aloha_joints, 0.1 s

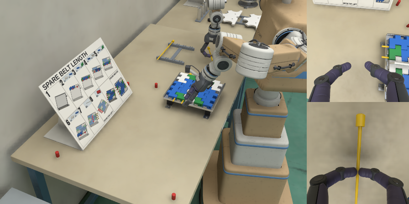R joints 105 36 -119 135 -67 -6 -4, 273 -246 895, 0 0 -100, -99 -15 0, 1, tips 0 -10 129, 0 8 130. L joints 122 53 -118 140 -68 -19 -104, 387 289 1004, 49 -7 -87, -13 -99 0, 28, tips 0 22 146, 0 -22 146. Torso joints 521. Base. Camera 384 1375 1830, 10 -78 -61, -99 -12 0
[2.133, 0.925, -2.054, 2.446, -1.179, -0.331, -1.821, 0.22, 0.000, 0.022, 0.146, 0.000, -0.022, 0.146, 1.833, 0.624, -2.081, 2.348, -1.168, -0.113, -0.071, 0.01, 0.000, -0.010, 0.129, 0.000, 0.008, 0.130, 0.521, 0.000, 0.000, 0.000]

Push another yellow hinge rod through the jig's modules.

[2.133, 0.926, -2.054, 2.446, -1.179, -0.331, -1.821, 0.22, 0.000, 0.023, 0.146, 0.000, -0.022, 0.146, 1.851, 0.626, -2.072, 2.356, -1.176, -0.091, -0.063, 0.00, 0.000, -0.007, 0.128, 0.000, 0.005, 0.128, 0.521, 0.000, 0.000, 0.000]
